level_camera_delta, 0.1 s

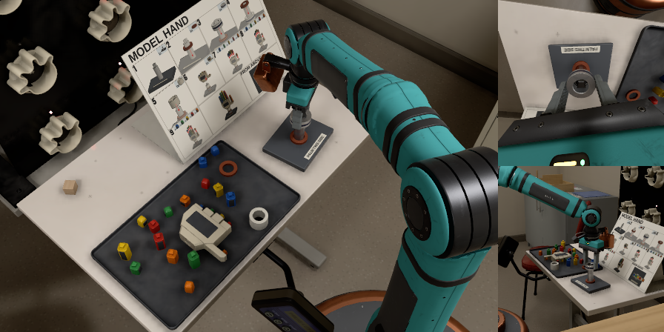R 113 986 856, 0 100 0, -37 0 -93, 49. Camera 1089, -1 81 58, 100 1 0

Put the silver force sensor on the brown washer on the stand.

R501504500500480500492
